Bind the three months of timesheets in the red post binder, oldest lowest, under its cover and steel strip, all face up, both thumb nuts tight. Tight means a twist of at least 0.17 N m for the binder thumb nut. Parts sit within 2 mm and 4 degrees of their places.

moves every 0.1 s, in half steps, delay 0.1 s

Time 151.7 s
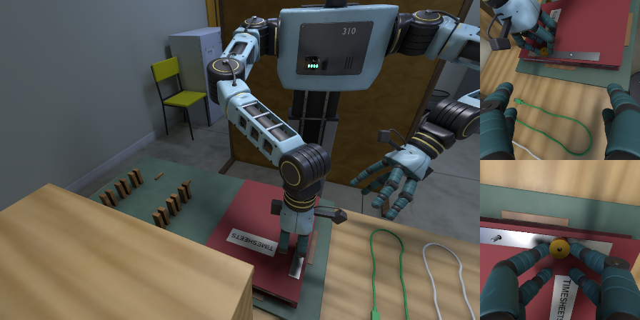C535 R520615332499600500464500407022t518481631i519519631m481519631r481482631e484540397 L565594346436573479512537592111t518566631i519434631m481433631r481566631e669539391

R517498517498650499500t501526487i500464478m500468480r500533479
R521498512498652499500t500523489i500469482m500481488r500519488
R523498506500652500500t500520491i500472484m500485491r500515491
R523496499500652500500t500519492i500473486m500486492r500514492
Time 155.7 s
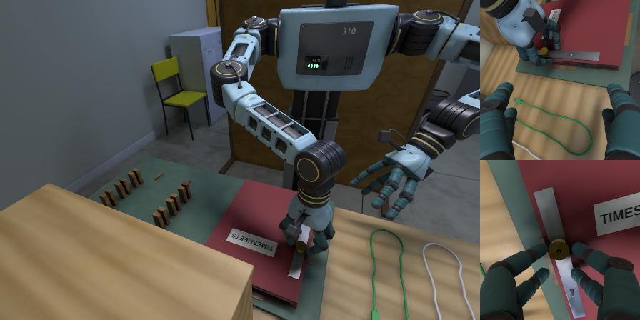C535 R527615334499600500415500553029t518478631i519523631m481522631r481478631e486542397 L566594346436573479512537592111t518566631i519434631m481433631r481566631e669539391

R475500504500348500500
R474498499500348500500
R477498494500348500500
R479498488500350500500
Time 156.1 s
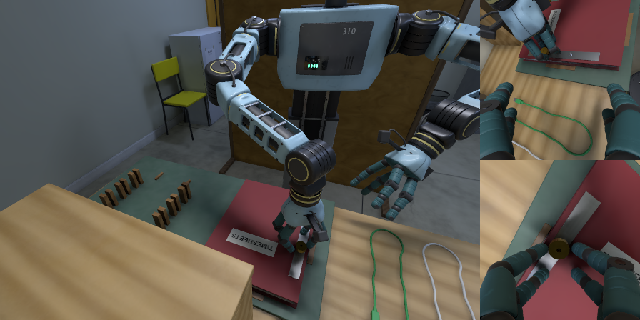C535 R523615335500600500404500472029t518478631i519523631m481522631r481478631e483541398 L565594346436573479512537592111t518566631i519434631m481433631r481566631e669539391

R483498486500350500500
R487498483500350500500
R491498481500356500500
R495500487500396500500
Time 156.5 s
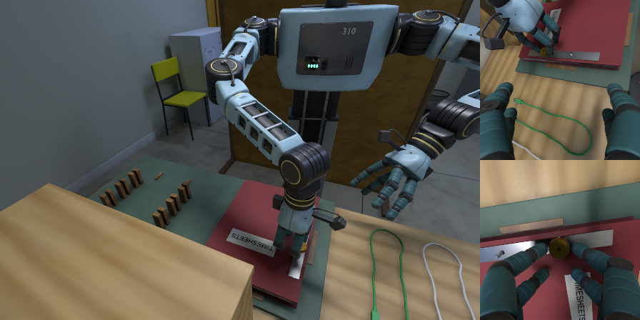C535 R520615332500600500457500410029t518478631i519523631m481522631r481478631e484540397 L565594346436573479512537592111t518566631i519434631m481433631r481566631e669539391

R497500493500440500500
hold
hold
hold
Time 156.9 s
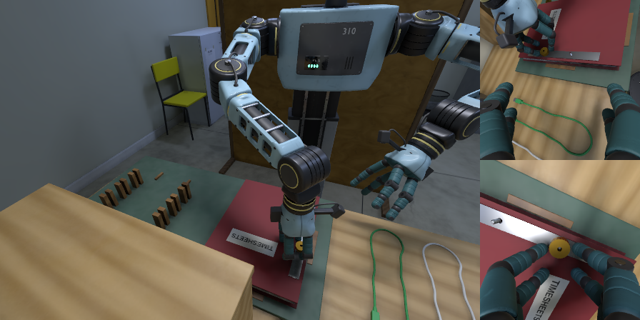C535 R519615330500600500501500400029t518478631i519523631m481522631r481478631e486540397 L566594346436573479512537592111t518566631i519434631m481433631r481566631e669539391

hold
hold
R500498510500546500500t500505500i500495500m500496500r500505500
R502498518500594500500
R505498523500630500500i500495500m500496500r500505500
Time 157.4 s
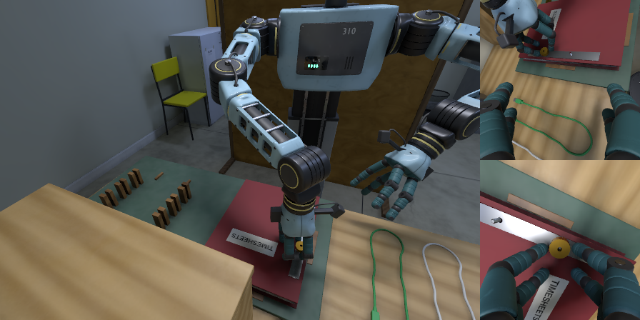C535 R520615330500600500497500400027t518479631i519522631m481522631r481478631e486540397 L566594346436573479512537592111t518566631i519434631m481433631r481566631e669539391

R510498524500644500500t500502499i500496499m500497499r500503499
R514498522500648500500t500513495i500480492m500481493r500519492
R517498517500650500500t500523489i500466481m500468483r500532482
R520498514500652500500t500526487i500462476m500467479r500533479
